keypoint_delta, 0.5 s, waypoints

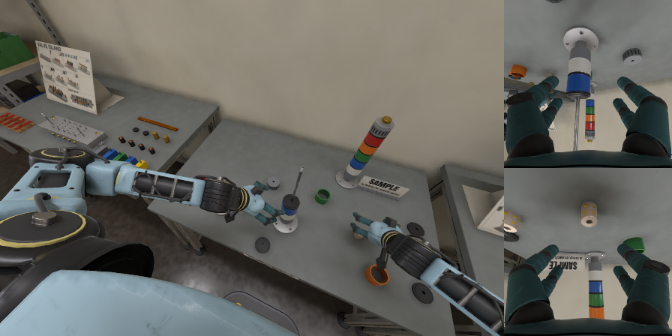R 398 615 256, 17 73 66, -97 0 25, 81, tips 18 -48 131, 19 49 131, -19 48 131, -19 -48 131. L 55 538 292, 62 72 31, -45 1 89, 81, tips 18 48 131, 19 -48 131, -19 -48 131, -19 48 131. Base. Camera 709, 0 78 63, 100 0 0

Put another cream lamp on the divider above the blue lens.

R500500500496500501505500499t501500500i500500500m500500500r500500500 L425565549458501515492503549t500500500i500500500m500500499r500500499 B500500500
